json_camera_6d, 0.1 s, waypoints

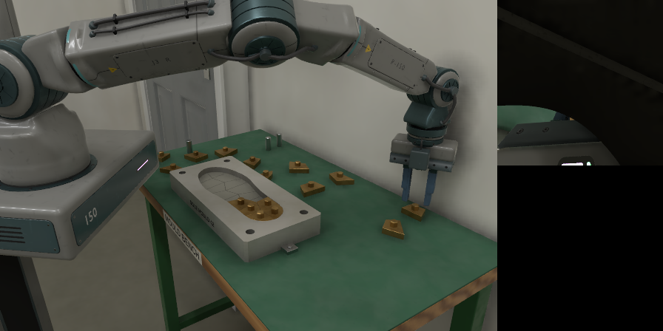R 337 62 840, 4 91 41, 86 18 -48, 30. Base. Camera 1231, -4 -91 -40
{"arm": {"position": [0.337, 0.062, 0.840], "rotation": [0.509, -0.367, 0.779, 0.860, 0.177, -0.479], "gripper": 0.030}, "base": [0.000, 0.000, 0.000]}

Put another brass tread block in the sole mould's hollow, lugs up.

{"arm": {"position": [0.337, 0.068, 0.844], "rotation": [0.509, -0.367, 0.779, 0.860, 0.176, -0.479], "gripper": 0.030}, "base": [0.000, 0.000, 0.000]}
